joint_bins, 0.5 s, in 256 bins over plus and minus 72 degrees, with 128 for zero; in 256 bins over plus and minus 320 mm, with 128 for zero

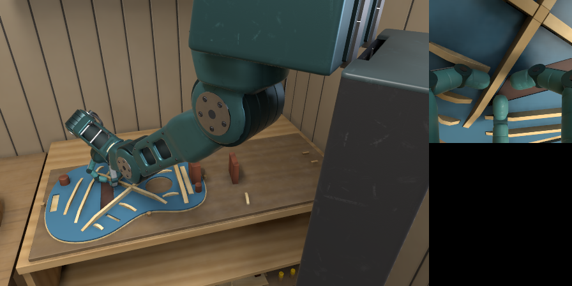R joints 8 44 52 -35 -90 -104, 602 -124 22, -3 7 -100, -6 100 7, 26, tips 0 -22 137, 18 10 136, -17 10 136. Torso joints 696. Base. Camera -124 366 665, 47 -71 -52, -83 -56 0

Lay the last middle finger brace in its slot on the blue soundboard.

132 116 165 126 109 109 44 128 128 128 128 128 128 128 128 128 128 128 128 128
